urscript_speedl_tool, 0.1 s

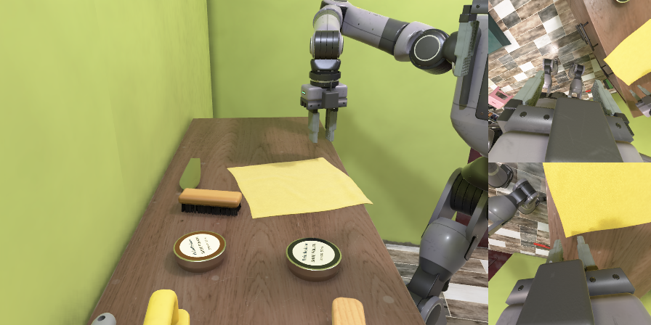R 177 310 892, 0 100 0, -98 0 -22, 30. L 349 101 541, 0 100 0, -69 0 73, 94. Camera 373, -1 39 92, 100 2 0

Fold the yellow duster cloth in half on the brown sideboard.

speedl(in_tool([-0.006, 0.014, 0.081, -0.03, 0.00, -0.03]), a=5) # right
rq_move(173) # right
speedl(in_tool([0.000, 0.000, 0.000, 0.00, 0.00, 0.00]), a=5) # left
rq_move(0) # left
